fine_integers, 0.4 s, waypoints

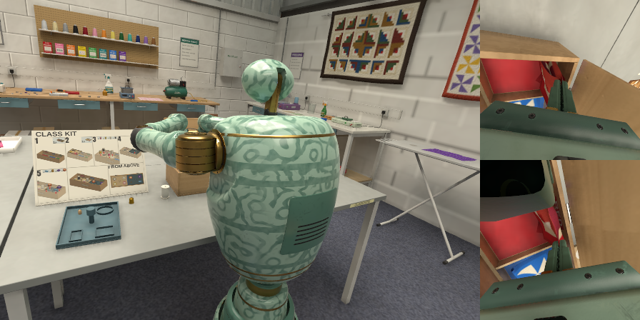R 677 -36 942, 41 3 -91, 91 -6 41, 2. L 682 62 944, 39 -19 -90, 91 -6 41, 2. Base. Camera -530 526 1368, 78 -54 -31, -54 -83 10
67706,-3576,94201,20594,19484,4806,176,68158,6166,94376,20168,18238,2366,230,0,0,0

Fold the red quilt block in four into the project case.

66467,-3478,93394,20803,19671,4498,0,66862,6408,93723,20284,18428,2008,0,7,26,1
